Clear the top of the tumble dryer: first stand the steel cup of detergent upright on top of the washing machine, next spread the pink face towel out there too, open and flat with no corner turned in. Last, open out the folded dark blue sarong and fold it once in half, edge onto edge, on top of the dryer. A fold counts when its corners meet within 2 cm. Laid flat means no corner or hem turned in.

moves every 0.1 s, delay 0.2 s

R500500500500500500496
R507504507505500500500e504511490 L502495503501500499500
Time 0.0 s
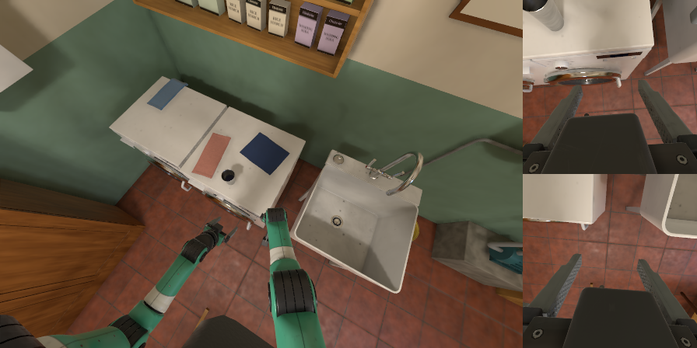C569 R513708268500600500588500452080e516603225 L463707270523588542588500452080e422625196

R517508515512501500493e511526474 L505487509503500498500
R530511518518501500500e516538459 L508478515506500497500
R538510515521502499494 L511472519507500496500
R544505507522502498500 L512468521508500495500
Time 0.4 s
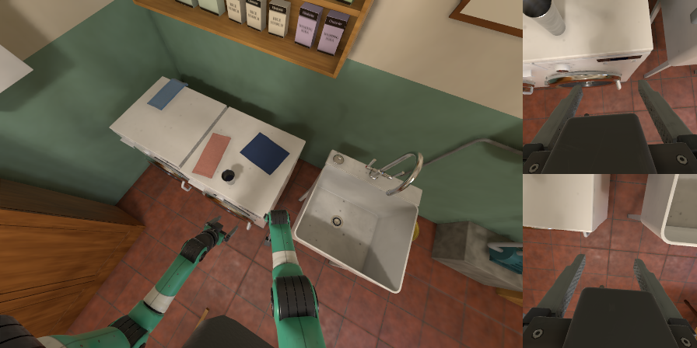C569 R516709272500600508587504452069e518607222 L464704272524586544588500452080e422625196

R547499498522502496493 L512464522509500495500
R547490489521502494500 L511463521510500495500
R546481482521503492494 L511462520510500495500
R543472477520504491500 L510462518510500495500
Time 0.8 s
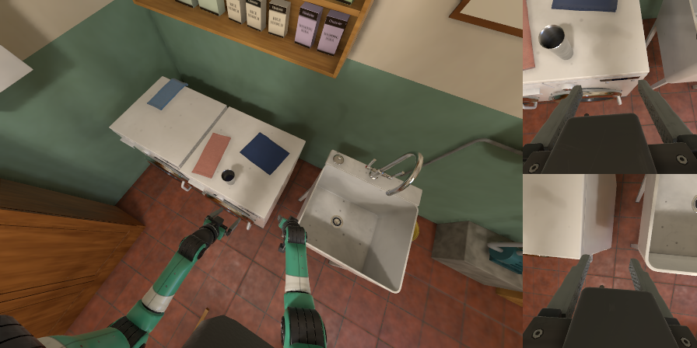C569 R532711274503594534587515452056e524620203 L468692279529580552588500452080e422625195

R539465472519504490495 L509462517509500495500
R535459469517504489500 L508464515509500496500
R531455467516504488496 L507465514508500496500
R526452467514504488500 L506467511508500496500
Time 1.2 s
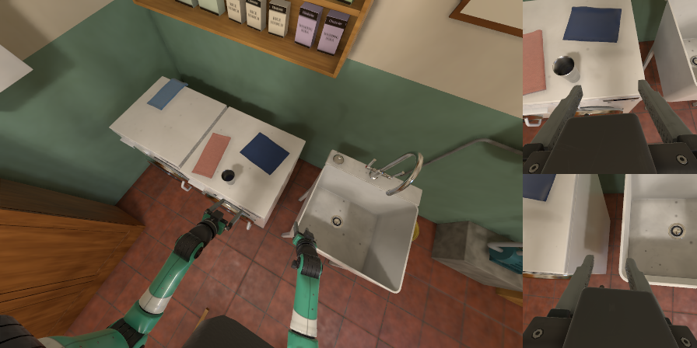C569 R547700265514583555586517452045e524628179 L471678286534572561587500452080e422625195

R522450467513504488496 L505469510507499496500
R519448467512504488500 L505471509507499496500
R516447467511504488496 L505472508506500497500
R513445468510504489500 L504473507506500497500
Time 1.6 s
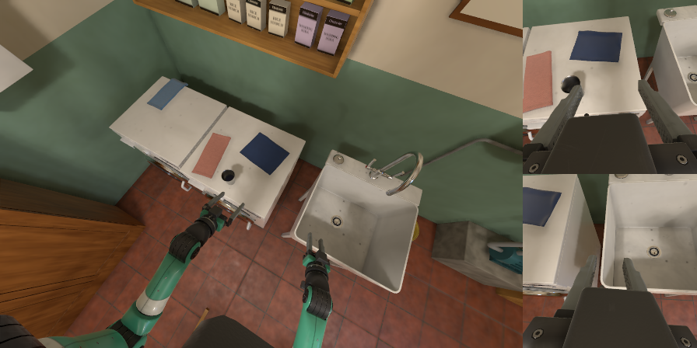C569 R556683253527569567586514451037e517628159 L474666290537564567588500452080e422625195

R511444469509504489496 L503474506506500497500
R510444470509504489500 L502475505506500497500
R508443470508505488497 L502475505506500497500
R506443470508505489500 L502476504505500497500
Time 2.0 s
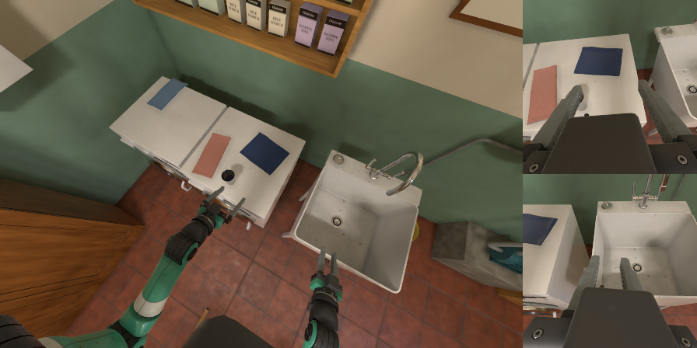C569 R561663241539556573585508449029e508624145 L475656292539557572588500452080e421625195

R505442471507505489500 L502476504505500497500
R504455478505503491500 L502482503504500498500
R502474488503502494500 L501490502
R501491496
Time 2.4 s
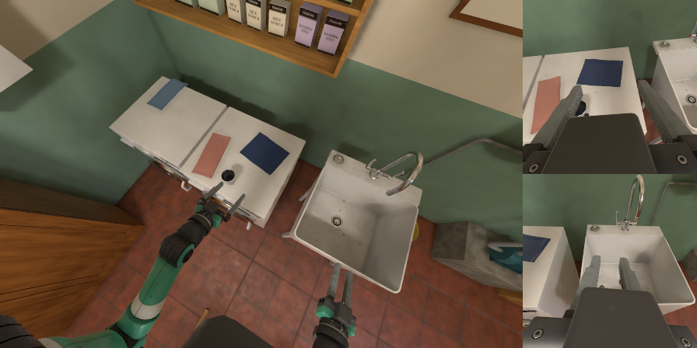C569 R562642231550544575583502444026e498618135 L476648294541551575588500452080e421625194

L500499500
hold
hold
B500505500
B500517500
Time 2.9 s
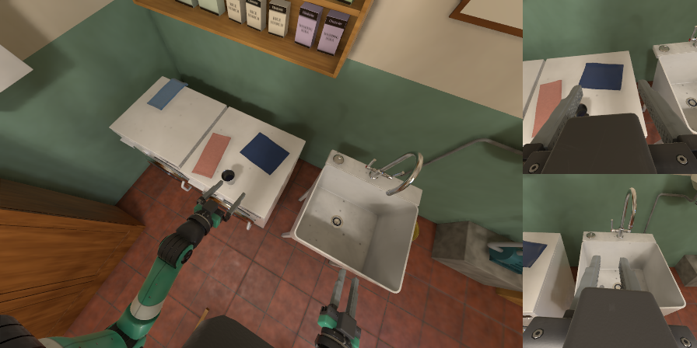C569 R563638229552541575582500443026e496615133 L476646294542550576588500452080e421625194

B500533500
B500547500
B500555500
B500557500
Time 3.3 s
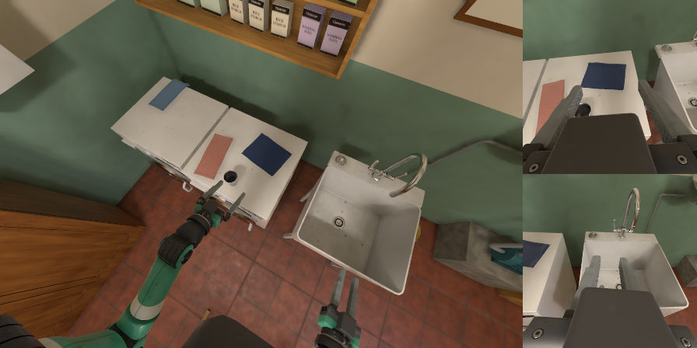C569 R563638229552541575582500443026e495615133 L476646294542550576588500452080e421625194

B500552500
B500542500
B500528500
hold
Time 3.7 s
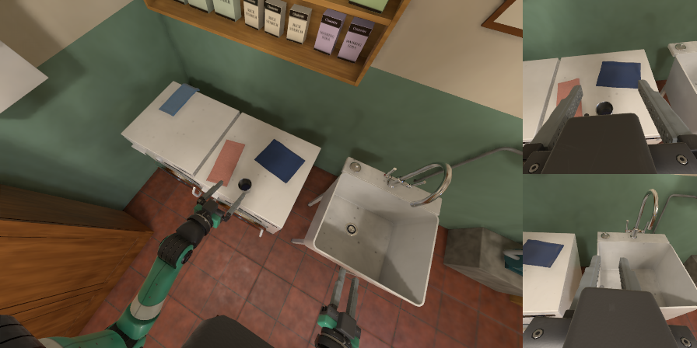C569 R563639229552541575582500443026e496615132 L476646294542550576588501452080e421625194

hold
hold
hold
hold
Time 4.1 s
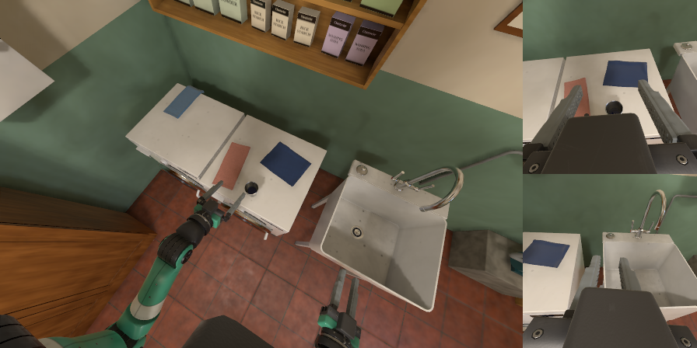C569 R563638229552541575582499443026e496615133 L476646294542550576588500452080e421625194

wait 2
R500501500 L500501500
R500504500e500504500 L500504500e500504500
R500508500e500509500 L500508500e500509500
R500513500e500514500 L500513500e500514500
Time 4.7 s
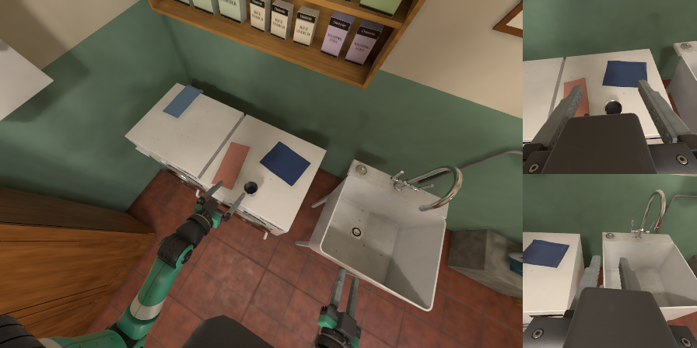C569 R563638229552541575582500443026e496615133 L476646294542550576588500452080e421625194

R500517500e500518500 L500517500e500518500
R500522500e500522500 L500522500e500522500
R500526500e500524500 L500526500e500524500
R500530500e500525500 L500530500e500524499
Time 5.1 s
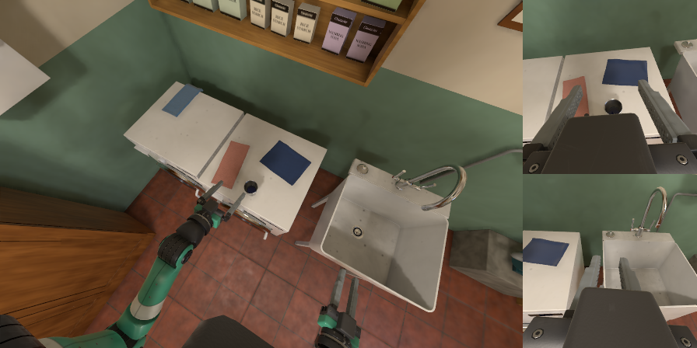C569 R563639229552541575582500443026e496615133 L476646294542550576588500452080e421625194

R500530500e500524500 L500530500e500524499
R500528500e500524500 L500528500e500524499
R500524500e500524500 L500524500e500524500
R500524500e500524500 L500524500e500524500
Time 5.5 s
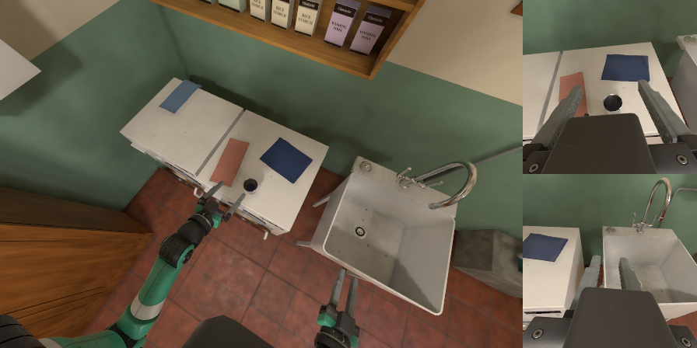C569 R563640229552541575582500443026e496615133 L476648294542550576588500452080e421625194

R500523500e500524500 L500523500e500524500
R500524500e500524500 L500524500e500524500
R500523500e500524500 L500523500e500524500
R500524500e500524500 L500524500e500524500
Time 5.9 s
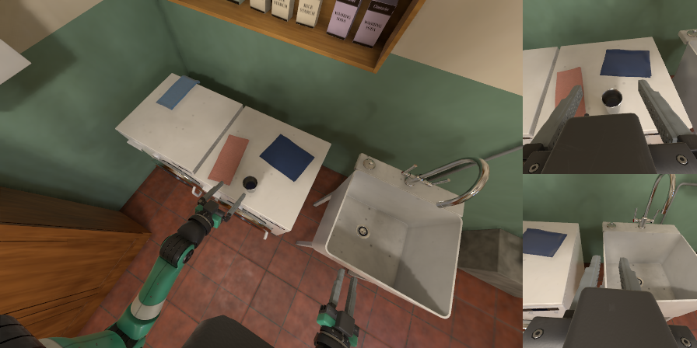C569 R563640229552541575582500443026e496615133 L476648294542550576588500452080e421625194

R500524500e500524500 L500524500e500524500
R500523500e500524500 L500523500e500524500
R500523500e500524500 L500523500e500524500
R500523500e500524500 L500523500e500524500
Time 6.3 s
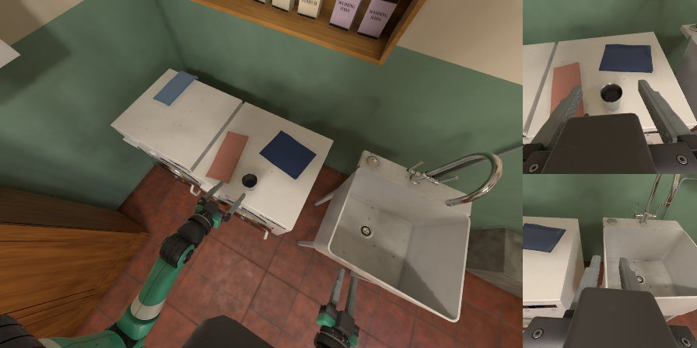C569 R563640229552541575582500443026e496615133 L476648294542550576588500452080e421625194

R500525500e500524500 L500525500e500524500
R500524500e500524500 L500524500e500524500
R500524500e500524500 L500524500e500524500
R500523500e500524500 L500523500e500524500
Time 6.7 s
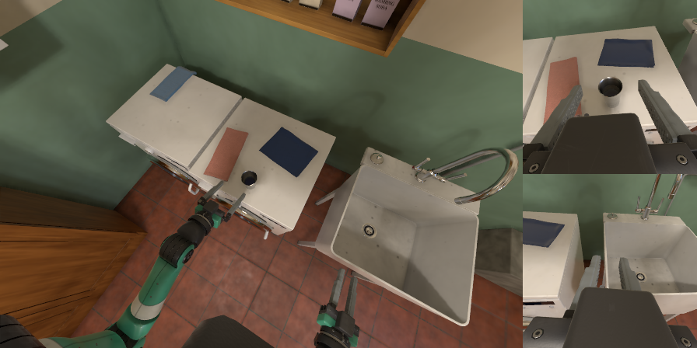C569 R563640229552541575582500443026e496615133 L476648294542550576588500452080e421625194

R500524500e500524500 L500524500e500524500
R500524500e500524500 L500523500e500524500
R500524500e500524500 L500524500e500524500
R500523500e500524500 L500523500e500524500
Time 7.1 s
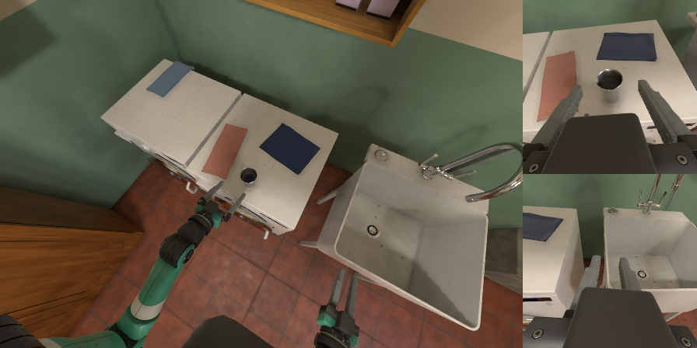C569 R563640229552541575582500443026e496615133 L476648294542550576588500452080e421625194

R500523500e500524500 L500524500e500524500
R500523500e500524500 L500523500e500524500
R500525500e500524500 L500525500e500524500
R500525500e500524500 L500525500e500524500
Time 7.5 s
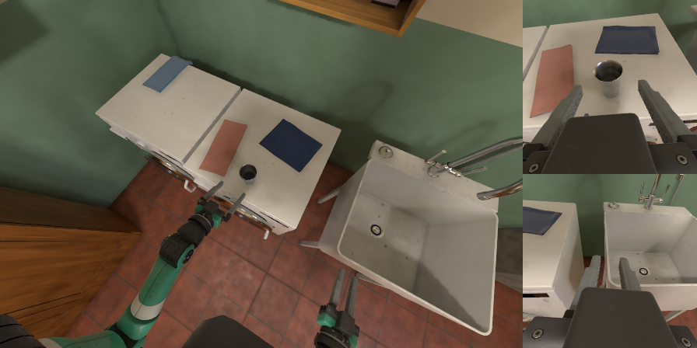C569 R563640229552541575582500443026e496615133 L476648294542550576588500452080e421625194

R500525500e500524500 L500525500e500524500
R500524500e500524500 L500524500e500524500
R500523500e500524500 L500523500e500524500
R500523500e500524500 L500522500e500524500
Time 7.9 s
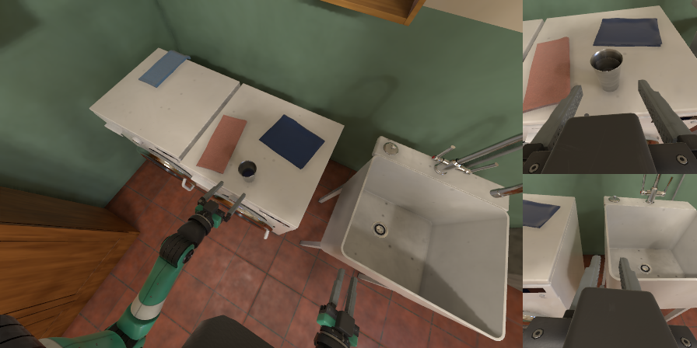C569 R563640229552541575582500443026e496615133 L476648294542550576588500452080e421625194

R500521500e500524500 L500521500e500524500
R500518500e500524500 L500518500e500525501
R500514500e500520500 L500514500e500520501
R500509500e500513500 L500509500e500513501
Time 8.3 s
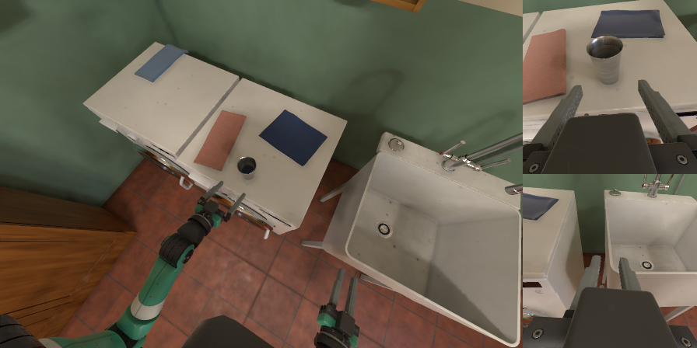C569 R563640229552541575582500443026e496615133 L476647294542550576588500452080e421625194

hold
R500502500 L500502500
hold
hold
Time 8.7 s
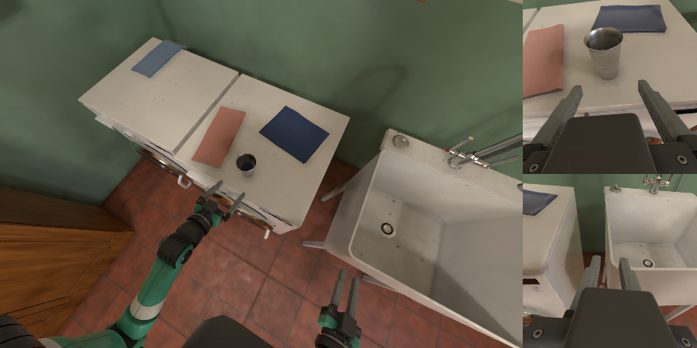C569 R563638229552541575582500443026e496615133 L476646294542550576588500452080e421625194

hold
L508504519
L517508537
L522511547
L521512543
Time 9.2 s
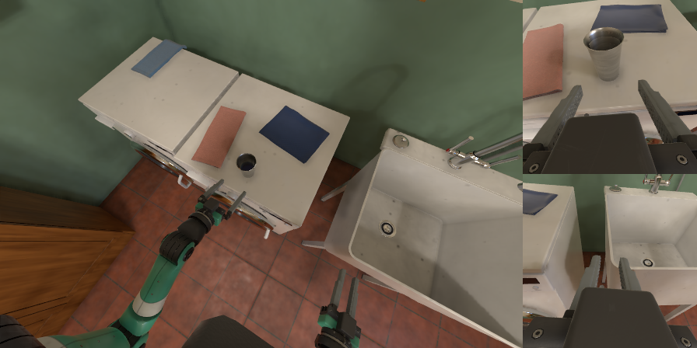C569 R563638229552541575582500443026e496615133 L477647297542550576588500452080e422625196

L518513536
L518513533
L518513532
L516512530
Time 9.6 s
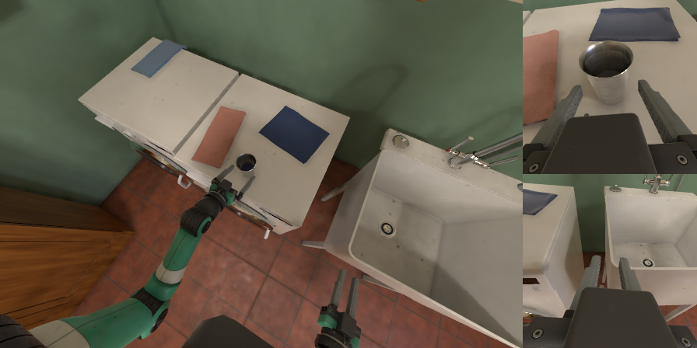C569 R563638229552541575582500443026e496615133 L485651313542550576588500452080e430629211

L511508520
L505504510500500500495
hold
hold
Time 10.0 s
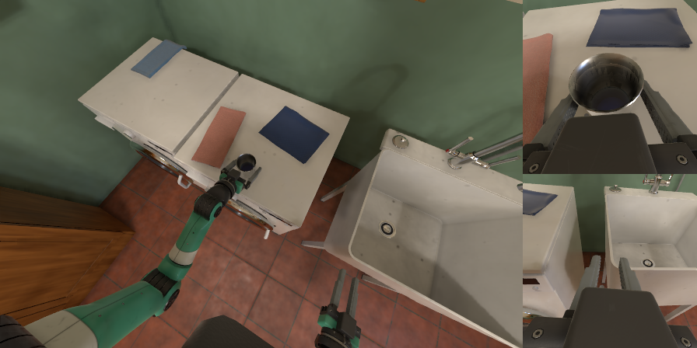C569 R563638229552541575582500443026e496615132 L490655322542550576588500452080e436629221

L500500500500500500495
hold
L500500500500500500495
hold
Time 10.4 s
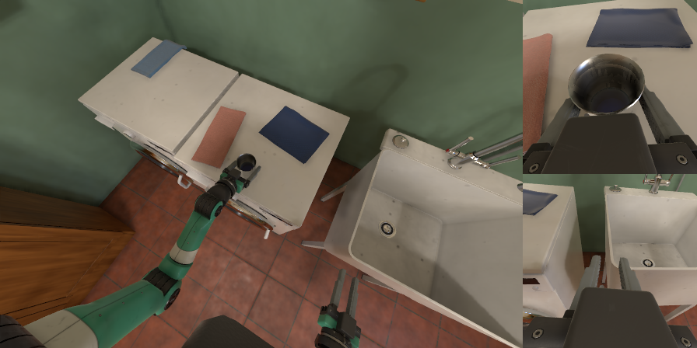C569 R563639229552541575582500443026e496615133 L490655323542550576588500452070e436629222

L500500500500500500495
hold
L500500500500500500495
hold
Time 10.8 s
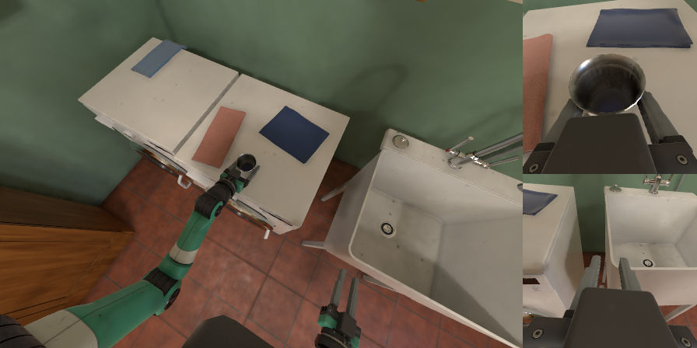C569 R563639229552541575582500443026e496615133 L490655323542550576588500452063e436629222

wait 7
L500497499
L500492499
L500485500
L500481501
L500480501
L500484500
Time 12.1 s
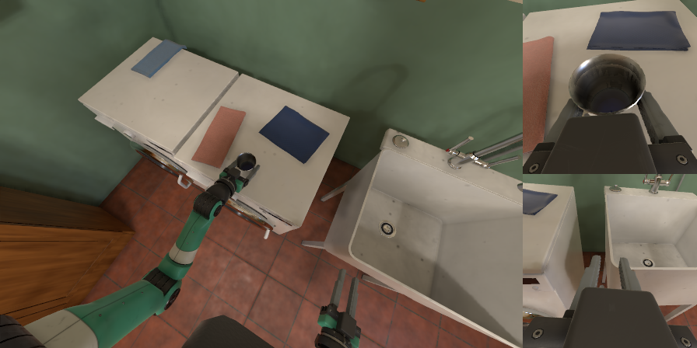C569 R563639229552541575582500443026e496615133 L490652322542550576588500452063e436629222

L500489500
hold
hold
hold
